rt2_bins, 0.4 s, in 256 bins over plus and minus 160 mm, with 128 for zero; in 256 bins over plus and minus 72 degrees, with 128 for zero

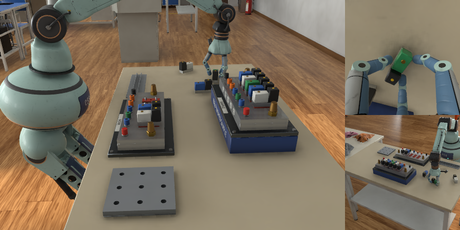R 603 114 853, -6 1 -100, 98 -18 -6, 47, tips 0 -31 147, 28 16 146, -27 16 146. Base. Camera 376 -1178 1294, 2 90 -44, 100 -3 -2

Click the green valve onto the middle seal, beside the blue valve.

0 128 128 128 128 128 128 200 128 127 128 124 126 128 128 128 128 128 128 128
